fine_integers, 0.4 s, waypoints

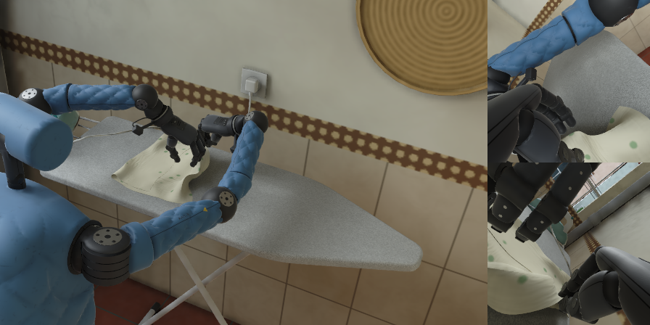R 729 -171 944, 23 38 -90, -4 92 39, 0, tips 16 41 124, 24 51 125, 6 47 124, -13 47 121. L 590 -182 970, 17 1 -98, -24 97 -4, 31, tips 16 -23 124, 26 -70 125, 6 -70 125, -15 -71 121. Camera -645 -861 1930, 77 31 -56, 42 -91 7
72874,-17062,94427,32,28521,5792,0,1594,4131,12372,2385,5145,12524,560,4678,12439,-1259,4742,12135,58967,-18226,96995,-3664,29438,-223,3058,1644,-2336,12353,2566,-7041,12450,560,-7046,12458,-1470,-7067,12100

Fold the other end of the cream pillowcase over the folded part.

73469,-19725,95933,408,28568,4506,0,2036,7083,10954,2190,3212,11644,560,3850,11976,-1303,4731,12137,57173,-17511,97089,-5084,29588,406,3157,1653,-2317,12357,2528,-7032,12447,560,-7035,12454,-1432,-7043,12094
